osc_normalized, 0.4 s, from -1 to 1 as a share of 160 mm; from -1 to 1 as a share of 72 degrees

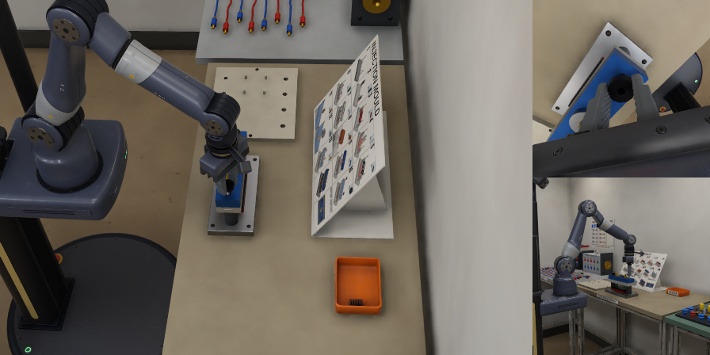R 471 -107 154, 0 0 -100, -56 -83 0, 27. Base. Camera 698 -1220 1523, -8 64 -77, 100 8 -4

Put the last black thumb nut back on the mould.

[0.001, 0.001, -0.036, 0.000, 0.000, 0.000, 0.69, 0.000, 0.000, 0.000]
